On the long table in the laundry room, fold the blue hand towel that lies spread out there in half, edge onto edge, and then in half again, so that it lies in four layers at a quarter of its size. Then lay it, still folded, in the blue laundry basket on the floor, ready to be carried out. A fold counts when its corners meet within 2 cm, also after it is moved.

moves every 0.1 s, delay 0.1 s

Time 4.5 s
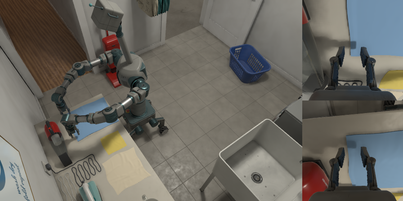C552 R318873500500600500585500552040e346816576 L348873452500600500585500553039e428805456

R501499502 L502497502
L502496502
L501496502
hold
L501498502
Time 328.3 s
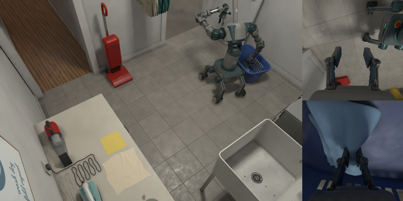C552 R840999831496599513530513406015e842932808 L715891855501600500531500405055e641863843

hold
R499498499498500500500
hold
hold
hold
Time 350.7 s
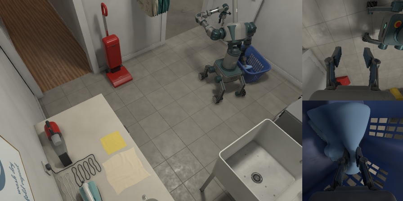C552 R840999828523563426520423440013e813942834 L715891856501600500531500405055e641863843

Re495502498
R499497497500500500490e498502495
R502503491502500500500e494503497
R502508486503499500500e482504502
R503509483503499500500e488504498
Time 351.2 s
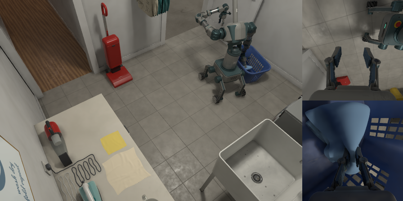C552 R841999826523564427520424439012e812943832 L715890855501600500531500405055e641863843

R503508482503500501500e505503487
R504509482504500501500e508503485
R504509483504500501500e500503490
R502508483504500501500e499503491
R502506486503500501500e498502493
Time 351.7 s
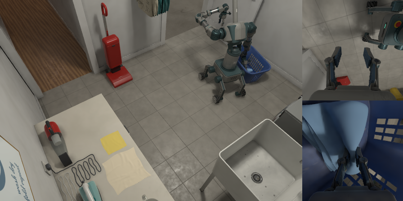C552 R843999817522569431521428434012e811945828 L715891856501600500531500405055e641863843

R501502493e497501497
R500499497501500500500e497500500
R500497500501500500500e499499500
Re499499500
hold
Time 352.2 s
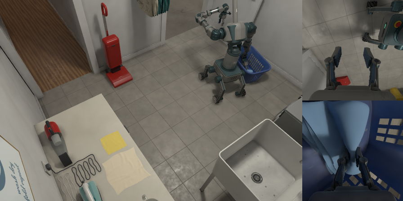C552 R843999815522571433522430432012e811946826 L715890855501600500531500405055e641863843

R499497499501500500500
R499497499e499499500
Re497499502
hold
hold
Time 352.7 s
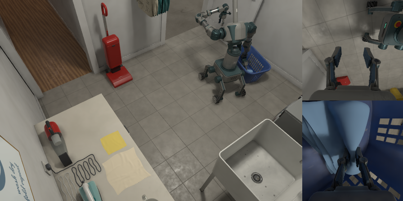C552 R843999814522571433522430432012e810946826 L715890855501600500531500405055e641863843

hold
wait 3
R501496498500500500516e515499490
R502494495501500500535e529496481
R504492492e531493480
R502490491500500500534e525493484
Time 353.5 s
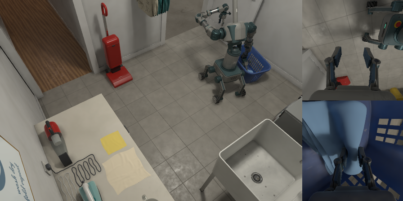C552 R844999814522571434522430432032e817945821 L715891856501600500531499405055e641863843

R502490490
R502491492
R502494495
hold
hold
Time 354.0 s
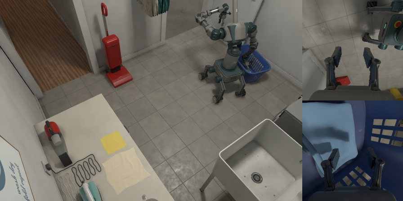C552 R845999810522571434522430432066e828942814 L715890855501600500531500405055e641863843

hold
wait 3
R500499501
hold
hold
hold
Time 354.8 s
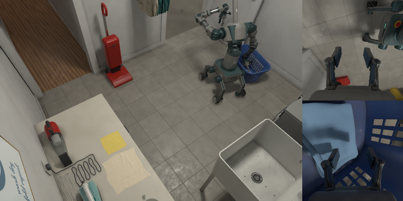C552 R845999810522571434522430432066e827942815 L715891856501600500531500405055e641863843

R498495501506500502500
R496492504511500504500
R496490505514501505500
R494490505515501505500
R495490505515500505500
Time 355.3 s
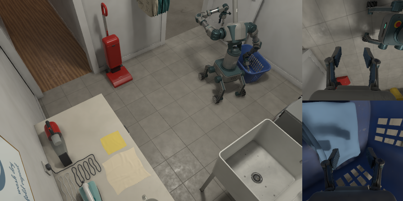C552 R843999812519580443525440424066e838936809 L715891855501600500531500405055e641863843

R494490505515500505500
R495491504515501506500
R495492503515501507500
R496492502515501507500e514484482
R495492501515501507500
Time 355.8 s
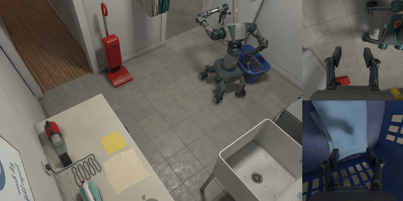C552 R841999814509594467529466411066e851925800 L715891856501600500531500405055e641863843

R496493500515501507500
R496494500514501508500
R496494500512500507500
R497494500511500506500
R498496499507500503500
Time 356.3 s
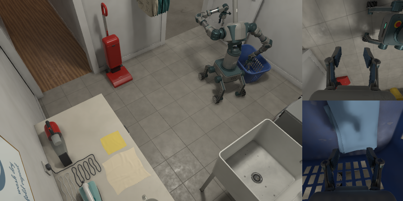C552 R838999815496600492531494405066e856917791 L715891856501600500531500405055e641863843

hold
hold
R500498500
R500498500500502500500
R501499503500507500500
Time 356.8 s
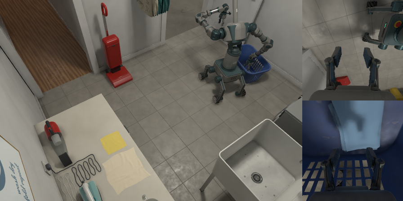C552 R838999815493600498531500405066e857916789 L715891856501600500531500405055e641863843

R502500505499513500500
R502501507499517499500
R502501507499518499500
R502501507499518499500
R503500507499518499503
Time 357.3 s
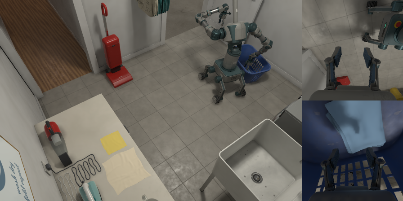C552 R839999818493600498505499400066e855918788 L715891855501600500531500405055e641863843

R503501507499518499500
R502501507499519499500
R501502507499519499500
R502502506499518499500
R502503506500518499500
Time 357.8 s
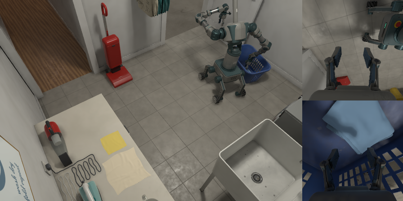C552 R840999821494600498470496405069e852922786 L715891856501600500531500405055e641863843

R501504507500518499500
R501506507499518499500
R501508508499518499500
R501510509499518499500
R501511508499518499500
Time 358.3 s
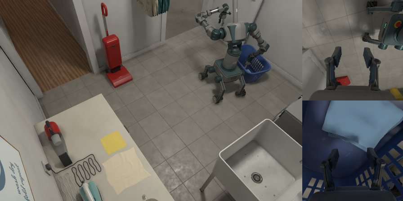C552 R841999825494600498440495420069e847927786 L715891856501600500531500405055e641863843

R500511508499518499500
R500511508500518499500
R499509507500516499500
R499507504499512500500
R500503502500507500500
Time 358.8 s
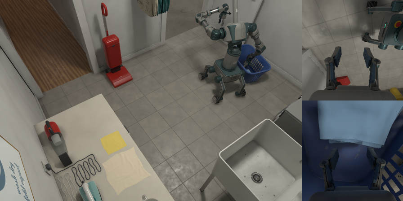C552 R841999829494600498418494443069e839934789 L715891856501600500531500405055e641863843

hold
hold
hold
R501503501500500499500
R503510502500501498500
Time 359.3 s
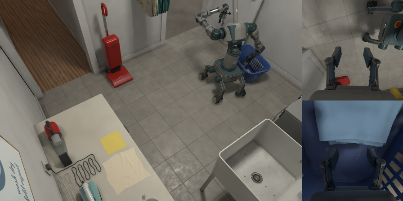C552 R841999830494600499416495447069e838936790 L715891856501600500531500405055e641863843

R503514502500502498500
R503514502
R501511501
R500507500
R500503500
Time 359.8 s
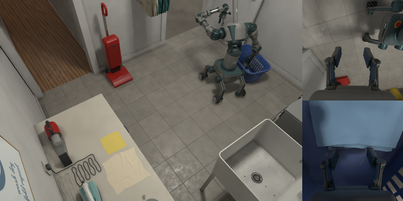C552 R842999830496600498415496448069e831941797 L715891856501600500531500405055e641863843

hold
R500500499
R500500499
R499500500
hold
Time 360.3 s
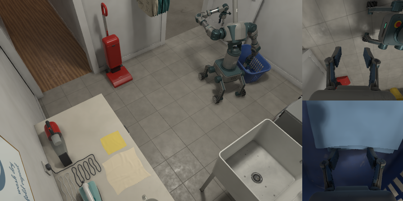C552 R842999831496600498415496448069e829942799 L715891856501600500531500405055e641863843

R500499500
hold
hold
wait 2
R500499500
R500500500
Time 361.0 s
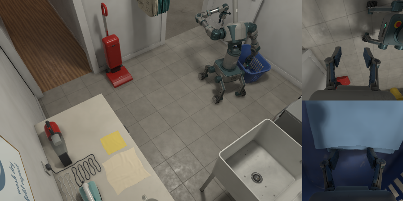C552 R842999831496600498415496448069e829942799 L715891856501600500531500405055e641863843

hold
R500499500
R500500500
hold
R499498500
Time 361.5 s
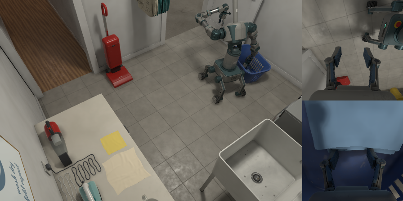C552 R842999831496600498415496448069e828943801 L715891855501600500531500405055e641863843

hold
hold
hold
R500499500
hold
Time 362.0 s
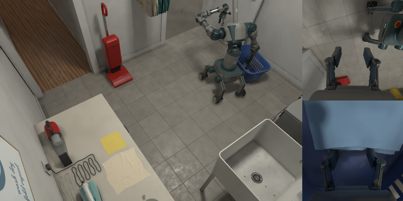C552 R842999831496600498415496448069e828943800 L715891856501600500531500405055e641863843

hold
R500499500
hold
R499499500
R499499499500500500503
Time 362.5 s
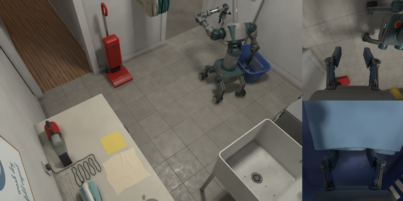C552 R842999831496600498415496448069e827943801 L715891855501600500531500405055e641863843

R498500499
R498500499501500500504
R497500498
R497499498500500500503
R497499498
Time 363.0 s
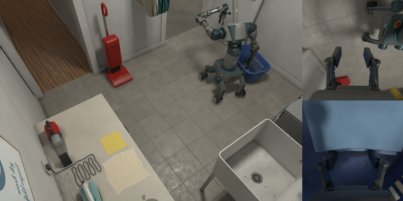C552 R842999830497600499415496448079e827943801 L715891855501600500531500405055e641863843

R498500498500500500503
R497500498
hold
R498499499
hold
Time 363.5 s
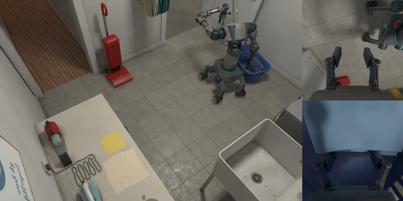C552 R841999830497600499415496448083e826944801 L715891855501600500531500405055e641863843

hold
R499499499
hold
hold
R500496500
R500486500
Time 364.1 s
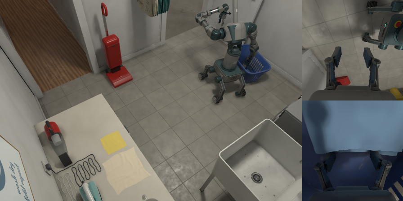C552 R841999830497600499415497448083e826944801 L715891855501600500531500405055e641863843

R500476499500501500494
R504476500501505499500
R508482502501511499491
R512489503501515498500
R514494503502517497494
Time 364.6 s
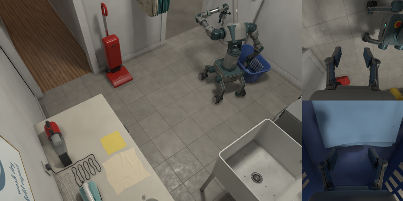C552 R843999830498600500409498458074e835938792 L715891856501600500531500405055e641863843

R514496504502519497500
R514496504502519497494
R514495504502518497500
R515495503502518497495
R515496503502519497500
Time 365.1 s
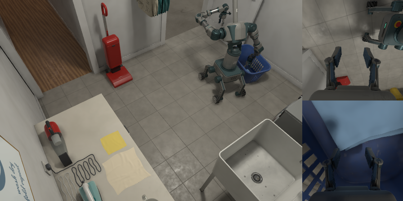C552 R851999833503600503401504491059e835938791 L715891856501600500531500405055e641863843

R514496504502518496496
R513496504501516497500
R512496503501514497500
R507497501501508498500
hold
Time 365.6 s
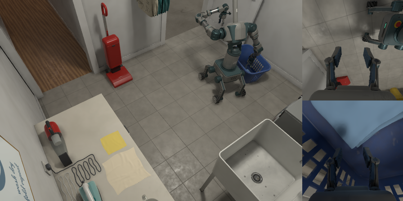C552 R858999834509600503402509520052e834938792 L715891856501600500531500405055e641863843

hold
R499498500500500500500
R499498500500500500495
R499500501
R499502501
R498503501
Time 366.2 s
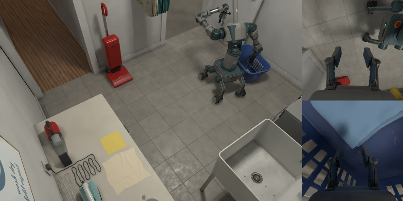C552 R858999835510599503403509521047e834939792 L715891855501600500531500405055e641863843

R498503501
R498504502
R498504502
R499503500
R500503500
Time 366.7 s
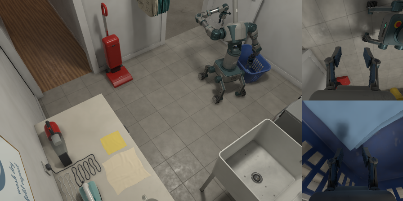C552 R857999835509600503403509521047e831941796 L715891856501600500531500405055e641863843

R500503500
R500504500
R500504500
R500504500
R500503500
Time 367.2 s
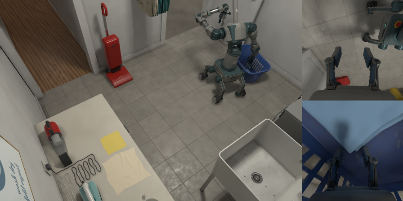C552 R857999836509600503403509521047e829942800 L715891856501600500531500405055e641863843

R500503499
R500502500
R499501500500501499495
R498499500
R497497500500500500491
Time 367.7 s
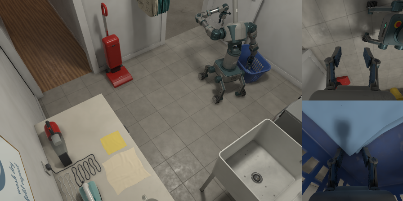C552 R857999835510599503403509522045e826944805 L715891856501600500531500405055e641863843

R497497500500500500494
R498497500500500500493
R497498500
R497498500500500500497
R497498501
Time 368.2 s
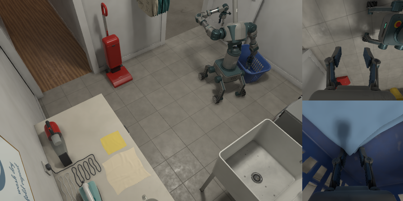C552 R856999836510599503403509522029e826944804 L715891856501600500531500405055e641863843

R498497500
hold
hold
hold
R501497500501499500508
R502496500501499499510
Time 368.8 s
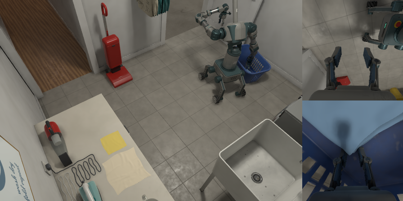C552 R855999836510599503403509522028e826944803 L715891856501600500531500405055e641863843

R503492499
R501486499500501500500
R499478498500505501500e512492472
R496473497501510502500
R492478494501514502500
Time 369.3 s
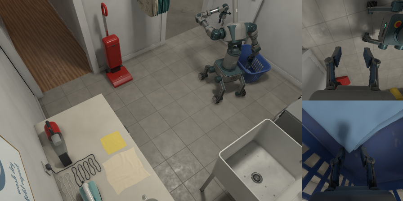C552 R856999835510599503403509524038e830941795 L715891856501600500531500405055e641863843

R488487492501516503500
R484494489501517503500
R483497487501518502500
R481498486500518502500
R481497486500518502500
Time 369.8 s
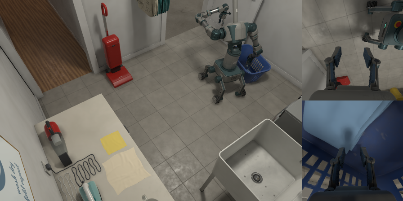C552 R849999831506600502414504551038e830939782 L715891856501600500531500405055e641863843

R481497486501518502500
R482498486501518502500
R482499487500518502500
R483499488500518502497
R480500486500518502500
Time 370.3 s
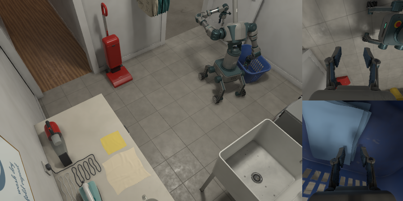C552 R840999823503600501436501576038e822941773 L715891855501600500531500405055e641863843

R477501483500517501496
R477502484500515501500
R481502488500512501500
R490501494500507500500
hold
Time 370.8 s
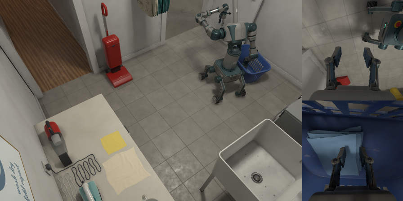C552 R829999816500600500460500592034e812942766 L715891855501600500531500405055e641863843

R500499499
hold
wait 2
R499506500502500501500
R498514500504500502500
R498516500504501502500
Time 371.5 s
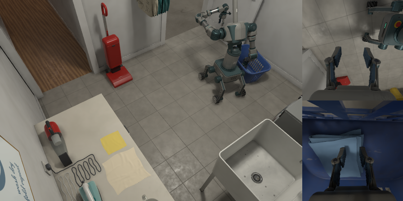C552 R828999815500600501462499593033e811942767 L715891855501600500531500405055e641863843

R499513499
R500509500
R500506500
R500503500
R500501500
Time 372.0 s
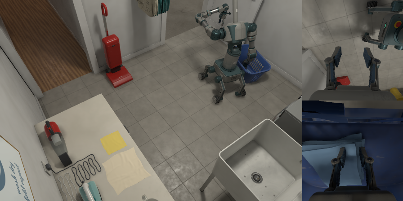C552 R827999815498600505463495593034e811945772 L715891856501600500531500405055e641863843

hold
hold
hold
R501500498500499500493
R501500497500499500490
R501500496
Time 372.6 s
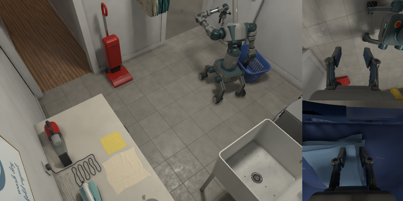C552 R828999815498600504462496593030e811945773 L715891855501600500531500405055e641863843

R501499497500500500492
R501499497
R501499498
hold
hold
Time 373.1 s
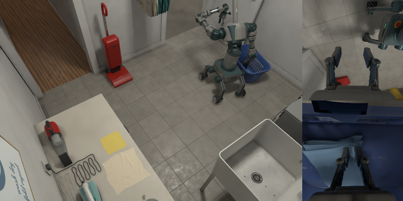C552 R828999813498600504462496593017e812945772 L715891855501600500531500405055e641863843

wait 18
R500500499
hold
hold
hold
hold
hold
hold
R500499498505500501500
R500499497509500502500
R500498497511501503500
R500498497510500503500
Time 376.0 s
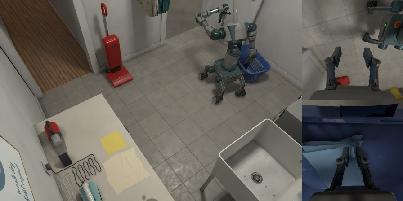C552 R828999813497599510463489592017e812944771 L715891855501600500531500405055e641863843

R501498498507500502500
hold
R500499499
hold
hold
R500499497500500500491
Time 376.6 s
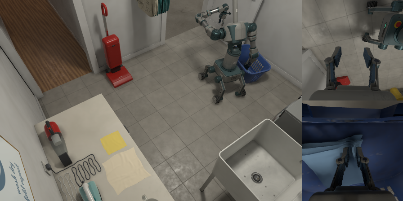C552 R828999812494598520463479591017e815942769 L715891855501600500531500405055e641863843

R501499496500500500491
R501500496500500500492
R500500497500500500495
R500500498500500500495
hold
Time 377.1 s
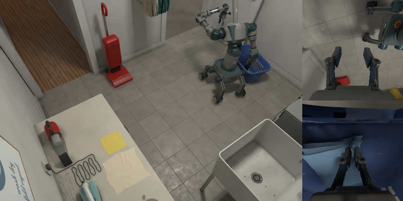C552 R829999811494598520464479591008e815942768 L715891855501600500531500405055e641863843

hold
R499496500498500500500
R499492501496500499500
R498489502495500499500
R499488502495500499500
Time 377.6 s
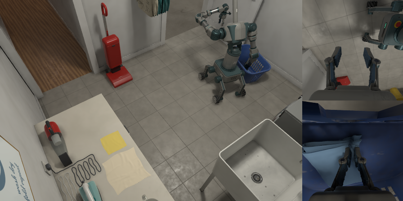C552 R828999811495598517463483591008e815941767 L715891856501600500531500405055e641863843

R499488501495500499500
R499489501496500498500
hold
R500497500499500499500
R500498499499500500500
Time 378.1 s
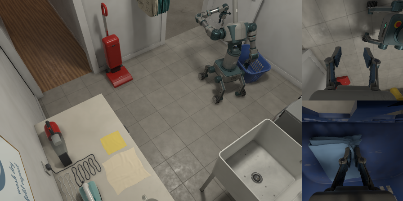C552 R828999812497599510463489592007e813940764 L715891855501600500531500405055e641863843

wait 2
R500499500
hold
R500501500501500500500
R500505501504500501500
R500507501507499502500
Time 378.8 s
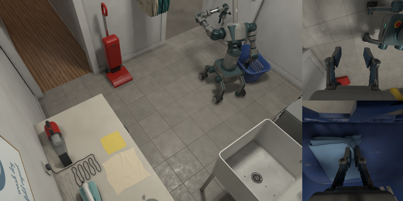C552 R828999812496599510463489592007e813940764 L715891855501600500531500405055e641863843

R500506500507499502500
R501504500505500501510
R500501501503501501506
R499498502501500500504
R499497501
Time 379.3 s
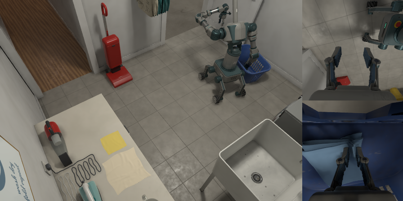C552 R828999813493598520463479591017e815941766 L715891856501600500531500405055e641863843

R499498501
hold
hold
hold
R501498499501501500492
R502499497501501500492
